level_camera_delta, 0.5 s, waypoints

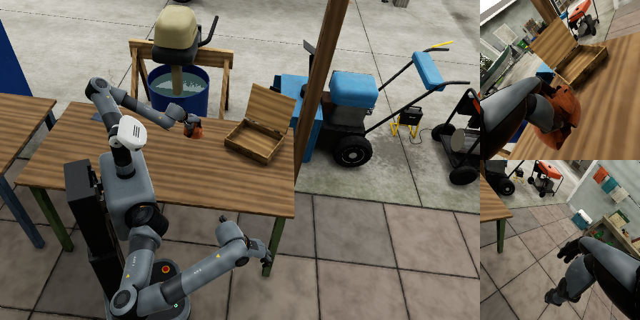R 118 1122 600, -8 100 -2, 97 8 23, 73, tips 16 2 124, 28 91 125, 6 91 125, -17 91 121. L -150 1290 1422, 2 100 2, -69 2 -73, 12, tips 17 -32 124, 25 -60 125, 6 -61 125, -13 -55 121. Base. Camera 1524, 5 72 69, 100 -7 0

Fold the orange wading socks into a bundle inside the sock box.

R500500500500501500501t500500500i500500500m500500500r500499500 L500500500500501500499t500499500i500500500m500500500r500501500 B522500500
